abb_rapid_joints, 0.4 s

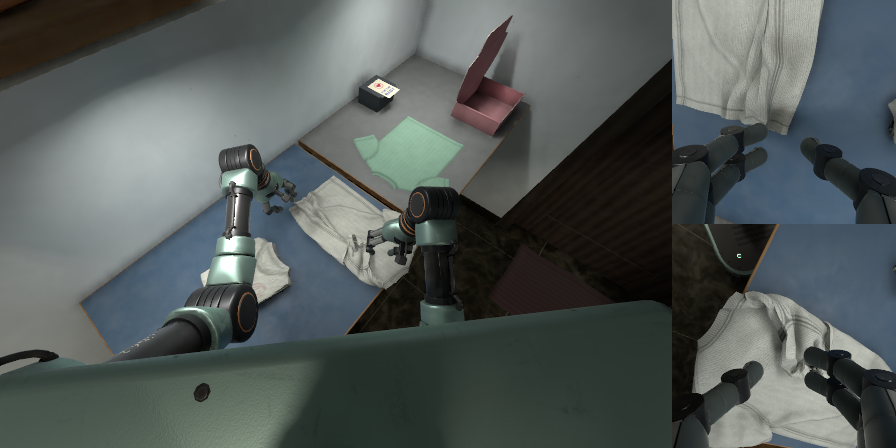R joints -6 -6 120 9 -111 -72, 384 -157 903, 7 25 -97, 25 93 25, 34, tips 0 -26 146, 12 25 147, -12 25 146. L joints 24 -11 77 3 -91 -41, 579 103 877, 17 -25 -96, -68 67 -29, 27, tips 0 23 146, 12 -22 146, -12 -22 147. Torso joints 796. Base. Camera 117 -3 1540, 49 -6 -87, -11 -99 0
T_ROB_R: MoveAbsJ [-5.6,-6.1,120.2,9.0,-110.7,-72.2], vmax, fine, tool0;
T_ROB_R: g_MoveTo 34.1;
T_ROB_R: Set_thumb [0.0,-26.3,145.7];
T_ROB_R: Set_index [11.5,24.7,146.5];
T_ROB_R: Set_middle [-11.5,25.0,146.5];
T_ROB_L: MoveAbsJ [23.9,-11.0,76.9,3.3,-90.6,-41.3], vmax, fine, tool0;
T_ROB_L: g_MoveTo 27.2;
T_ROB_L: Set_thumb [0.0,22.6,145.8];
T_ROB_L: Set_index [11.5,-21.9,146.4];
T_ROB_L: Set_middle [-11.5,-21.6,146.7];
Set_torso [796.0];
Set_base [0.0,0.0,0.0];

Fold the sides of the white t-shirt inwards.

T_ROB_R: MoveAbsJ [-5.5,-5.5,120.1,9.7,-110.6,-71.8], vmax, fine, tool0;
T_ROB_R: g_MoveTo 33.8;
T_ROB_R: Set_thumb [0.0,-26.3,146.1];
T_ROB_R: Set_index [11.5,24.4,146.7];
T_ROB_R: Set_middle [-11.5,24.6,146.5];
T_ROB_L: MoveAbsJ [24.0,-11.3,76.9,3.0,-90.6,-41.3], vmax, fine, tool0;
T_ROB_L: g_MoveTo 27.1;
T_ROB_L: Set_thumb [0.0,22.6,145.9];
T_ROB_L: Set_index [11.5,-22.5,146.6];
T_ROB_L: Set_middle [-11.5,-21.4,146.7];
Set_base [-2.2,27.3,-1.7];
